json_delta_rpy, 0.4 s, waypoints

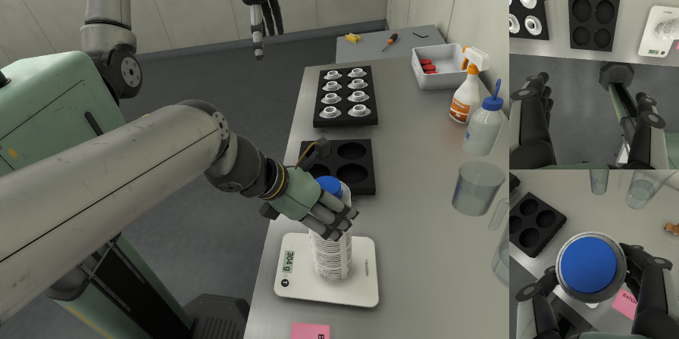R 555 46 229, 48 38 -79, 63 -77 1, 80, tips 0 -52 145, 23 40 147, 0 46 146, -23 44 147. L 408 384 425, 0 0 -100, 0 -100 0, 126, tips 0 76 145, 23 -74 147, 0 -74 147, -23 -74 147. Camera 590 -323 654, -30 71 -64, 95 22 -20

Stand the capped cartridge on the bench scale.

{"right": {"position": {"x": -5.7, "y": -3.8, "z": 34.9}, "rotation": {"roll": -0.1, "pitch": -0.2, "yaw": 0.1}, "grip": 0.86, "thumb": {"thumb_x": 0.0, "thumb_y": -15.0, "thumb_z": 0.1}, "index": {"index_x": 0.0, "index_y": 24.5, "index_z": -1.0}, "middle": {"middle_x": 0.0, "middle_y": 15.9, "middle_z": 0.2}, "ring": {"ring_x": 0.0, "ring_y": 18.2, "ring_z": 0.2}}, "left": {"position": {"x": -0.2, "y": 0.3, "z": 0.2}, "rotation": {"roll": 0.1, "pitch": -0.1, "yaw": 0.0}}}
